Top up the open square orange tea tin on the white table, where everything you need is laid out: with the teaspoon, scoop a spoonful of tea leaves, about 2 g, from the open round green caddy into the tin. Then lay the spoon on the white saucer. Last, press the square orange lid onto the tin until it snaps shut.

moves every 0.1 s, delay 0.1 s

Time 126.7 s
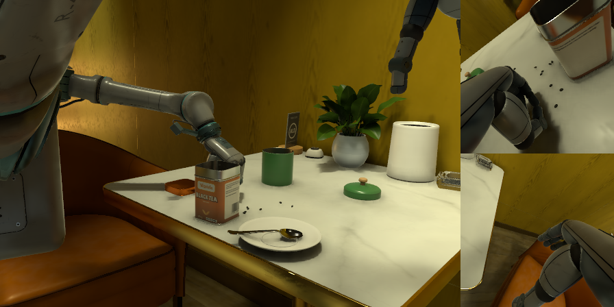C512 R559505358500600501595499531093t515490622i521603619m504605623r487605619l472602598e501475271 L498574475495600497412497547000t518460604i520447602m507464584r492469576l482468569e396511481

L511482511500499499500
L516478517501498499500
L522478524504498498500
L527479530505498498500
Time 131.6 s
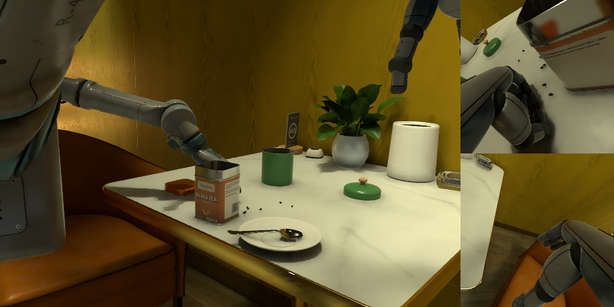C512 R559505357500600501595499531093t515490622i521603619m504605623r487605619l472602598e501475271 L494580470498600496400498505000t518467604i518438604m506464586r491468578l482468570e387511479

L499501502i499498501
hold
L499502501
Lt500498500i500501500
L500501500t500497499i501503499m500500498r500501498l501500499
Lt500496498i501504498m501502496r500501496l502501496
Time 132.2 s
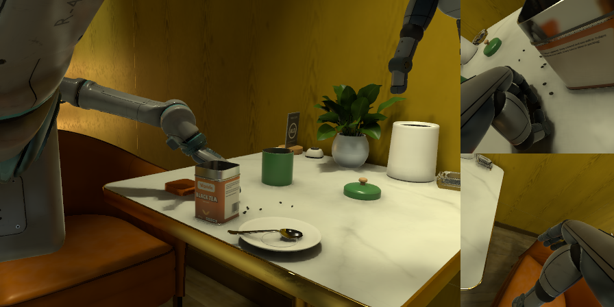C512 R559505357500600501595499531093t515490622i521603619m504605623r487605619l472602598e501475271 L494580471498600496400498505000t518466604i518438604m506464586r491468578l482468570e387511479

Lm501502496
Lt500497499i500503499m500502496r500501496l502501496
Lm500502496r500501496l501501496
Lt500500502i500500501m499498505r500499503l499498505
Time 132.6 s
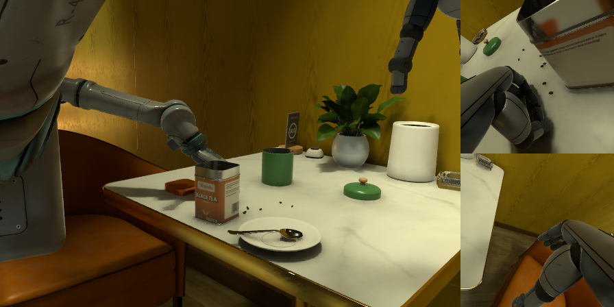C512 R559505358500600501595499531093t515490622i521603619m504605623r487605619l472602598e501475271 L494580471497600496400498505000t518462602i519442602m507466582r491470574l483469565e387511479

Lt500501501i500501501m500497505r500499503l499498506
L500501500t500502501i500499501m500497506r500499504
Lt500500501
hold
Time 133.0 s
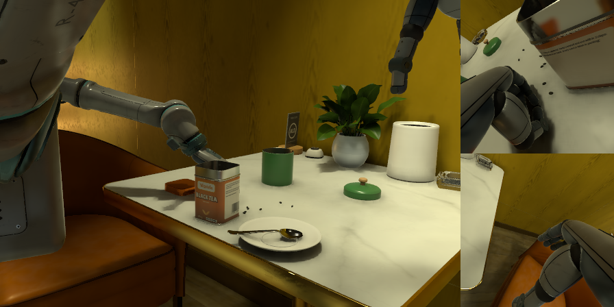C512 R559505358500600501595499531093t515490622i521603619m504605623r487605619l472602598e501475271 L494580471498600496400498505000t518463603i519442603m506464587r491469578l482468570e387511479

L500501500
hold
Li499499501
hold
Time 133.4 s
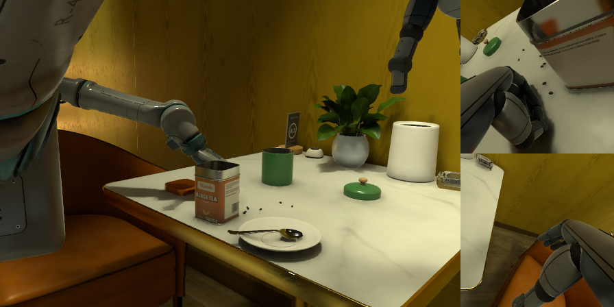C512 R559505357500600501595499531093t515490622i521603619m504605623r487605619l472602598e501475271 L494580471498600496400498505000t518462604i519442603m506464587r491469578l482468570e387511479

Lt499496500i500504500
Lt500496500
Li501504499
Lt500498500i501504498
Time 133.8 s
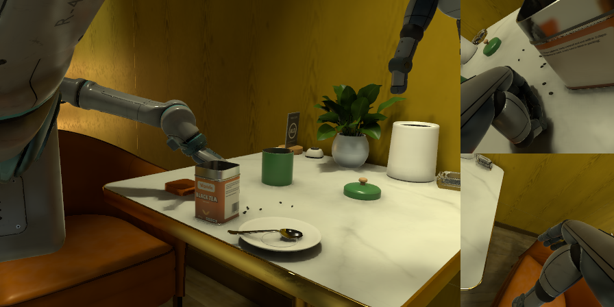C512 R559505357500600501595499531093t515490622i521603619m504605623r487605619l472602598e501475271 L494580471498600496400498505000t517459604i519445603m506464587r491469578l482468570e387511479

Li501504498
Lt500504501i500504499
Lt500503500i500501500
Lt500502500m500500499r500500499l501500500
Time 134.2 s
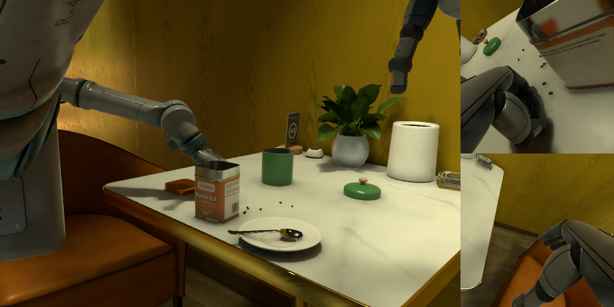C512 R559505357500600501595499531093t515490622i521603619m504605623r487605619l472602598e501475271 L494580471498600496400498505000t517460603i520448603m506464587r491469578l482468570e387511479

Lm500501498r500501498l501500499
hold
Lm500501498r500501498
L500499500r500500498
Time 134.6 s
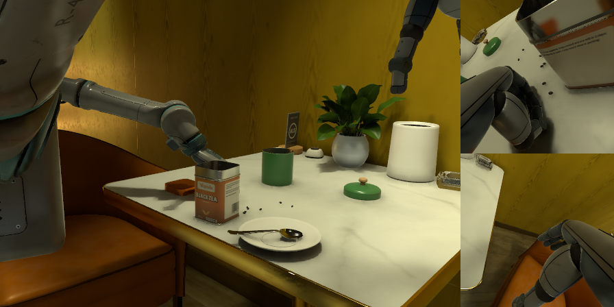C512 R559505358500600501595499531093t515490622i521603619m504605623r487605619l472602598e501475271 L494580471497600496400498505000t517460603i520448603m507465585r491469577l482468569e387511479

L500496500
L500493501499500500500t500499500
L500490501
L500490501
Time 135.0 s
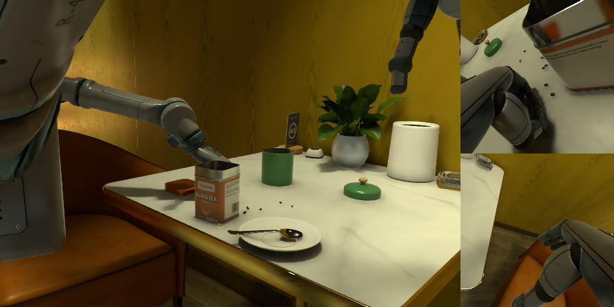C512 R559505358500600501595499531093t515490622i521603619m504605623r487605619l472602598e501475271 L494578471497600495400498505000t517460603i520448603m507465584r491469576l482468568e386511479

L500492500i500501499
L500494500
hold
hold
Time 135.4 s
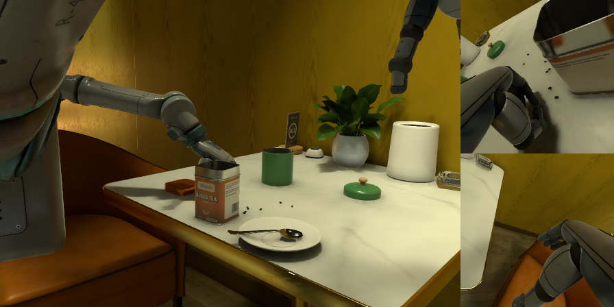C512 R559505358500600501595499531093t515490622i521603619m504605623r487605619l472602598e501475271 L494575471497600495400498505000t517460603i520448602m507465584r491469576l482468568e386510478

hold
hold
hold
L502494502
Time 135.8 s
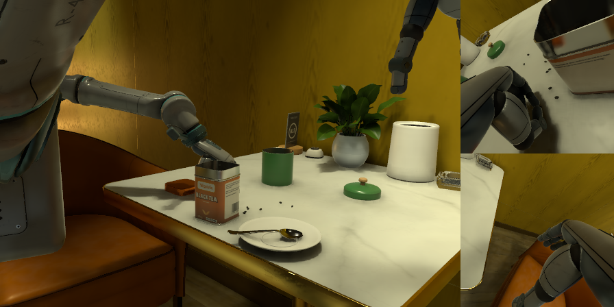C512 R559505358500600501595499531093t515490622i521603619m504605623r487605619l472602598e501475271 L494575471497600495400498505000t517460603i520448602m507465584r491469576l482468568e386510478

L505487506
L512481513501502500500
L519477520502503500500
L527478527503505500500
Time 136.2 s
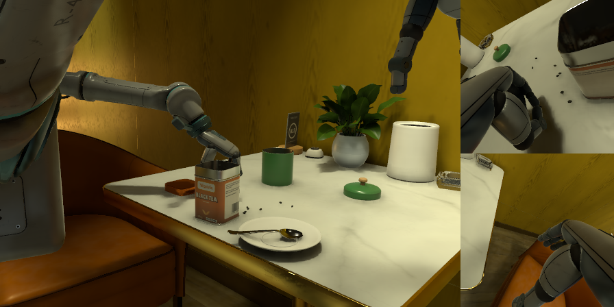C512 R559505358500600501595499531093t515490622i521603619m504605623r487605619l472602598e501475271 L499567477497600497400498508000t517460604i520448602m507465584r491469576l482468568e390509480

L532478533505507499500
L533478535505508498500
L532479534505508498500
L532484534506508499500
